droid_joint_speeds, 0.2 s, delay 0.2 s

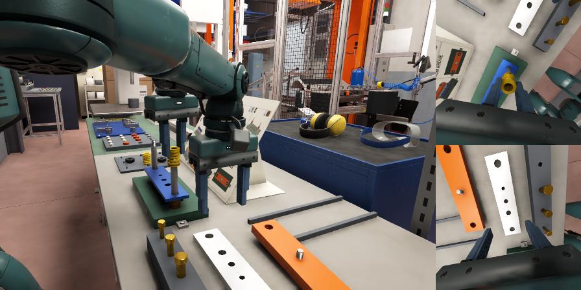R joints 106 53 -114 99 -82 78 -47, 475 -280 113, 0 0 -100, -100 0 0, 67. L joints 105 -5 -103 73 109 -82 -1, 445 -97 166, 0 0 -100, -97 -25 0, 28. Torso joints 420. Base. Camera 258 -681 337, 44 86 -25, 89 -45 1

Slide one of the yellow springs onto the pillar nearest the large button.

[0.00, 0.00, 0.00, 0.00, 0.00, 0.00, 0.00, 0.39, -0.23, -0.02, -0.12, 0.01, -0.18, 0.18, 0.04, 0.87, 0.000, 0.000, 0.000, 0.00]
